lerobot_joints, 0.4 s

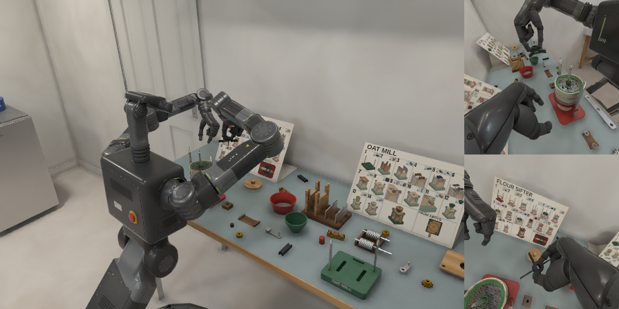R joints 120 20 -88 98 -93 82 -89, 470 34 302, -11 27 -96, 99 -9 -14, 11, tips 16 28 124, 16 63 125, 7 45 62, -10 43 56, -22 42 50. L joints 102 37 -91 51 139 -105 -53, 500 235 227, -48 -3 -88, -5 100 -1, 23, tips 15 -20 125, 15 -73 126, 7 -44 74, -10 -40 66, -21 -39 60. Torso joints 257. Base. Camera -559 -1059 991, 61 64 -46, 70 -71 -6
{"right_j1.pos": 120.0, "right_j2.pos": 19.9, "right_j3.pos": -87.8, "right_j4.pos": 97.7, "right_j5.pos": -92.8, "right_j6.pos": 81.9, "right_j7.pos": -88.6, "right_grip.pos": 12, "right_thumb_x.pos": 15.6, "right_thumb_y.pos": 28.0, "right_thumb_z.pos": 124.1, "right_index_x.pos": 15.8, "right_index_y.pos": 63.4, "right_index_z.pos": 125.2, "right_middle_x.pos": 6.6, "right_middle_y.pos": 44.8, "right_middle_z.pos": 62.2, "right_ring_x.pos": -10.2, "right_ring_y.pos": 42.8, "right_ring_z.pos": 55.5, "right_little_x.pos": -21.8, "right_little_y.pos": 41.9, "right_little_z.pos": 50.5, "left_j1.pos": 102.4, "left_j2.pos": 36.5, "left_j3.pos": -91.4, "left_j4.pos": 51.0, "left_j5.pos": 138.9, "left_j6.pos": -105.1, "left_j7.pos": -53.3, "left_grip.pos": 24, "left_thumb_x.pos": 14.9, "left_thumb_y.pos": -20.1, "left_thumb_z.pos": 124.6, "left_index_x.pos": 15.2, "left_index_y.pos": -73.5, "left_index_z.pos": 125.6, "left_middle_x.pos": 6.6, "left_middle_y.pos": -43.8, "left_middle_z.pos": 74.0, "left_ring_x.pos": -9.6, "left_ring_y.pos": -40.3, "left_ring_z.pos": 65.9, "left_little_x.pos": -21.4, "left_little_y.pos": -39.2, "left_little_z.pos": 59.8, "t1.pos": 257.4, "forward.pos": 0.0, "left.pos": 0.0, "turn_left.pos": 0.0}

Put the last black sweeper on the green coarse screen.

{"right_j1.pos": 122.2, "right_j2.pos": 11.1, "right_j3.pos": -86.4, "right_j4.pos": 99.5, "right_j5.pos": -92.1, "right_j6.pos": 84.0, "right_j7.pos": -77.9, "right_grip.pos": 0, "right_thumb_x.pos": 17.1, "right_thumb_y.pos": 37.6, "right_thumb_z.pos": 121.9, "right_index_x.pos": 17.3, "right_index_y.pos": 53.0, "right_index_z.pos": 122.2, "right_middle_x.pos": 6.6, "right_middle_y.pos": 44.3, "right_middle_z.pos": 63.0, "right_ring_x.pos": -10.4, "right_ring_y.pos": 43.0, "right_ring_z.pos": 55.2, "right_little_x.pos": -21.3, "right_little_y.pos": 41.8, "right_little_z.pos": 50.5, "left_j1.pos": 102.4, "left_j2.pos": 36.5, "left_j3.pos": -91.4, "left_j4.pos": 51.1, "left_j5.pos": 138.9, "left_j6.pos": -105.1, "left_j7.pos": -53.3, "left_grip.pos": 24, "left_thumb_x.pos": 15.1, "left_thumb_y.pos": -20.4, "left_thumb_z.pos": 124.5, "left_index_x.pos": 15.1, "left_index_y.pos": -72.8, "left_index_z.pos": 125.6, "left_middle_x.pos": 6.6, "left_middle_y.pos": -43.7, "left_middle_z.pos": 73.6, "left_ring_x.pos": -9.6, "left_ring_y.pos": -40.4, "left_ring_z.pos": 65.5, "left_little_x.pos": -21.3, "left_little_y.pos": -39.3, "left_little_z.pos": 59.8, "t1.pos": 257.4, "forward.pos": -0.2, "left.pos": 0.0, "turn_left.pos": 0.0}
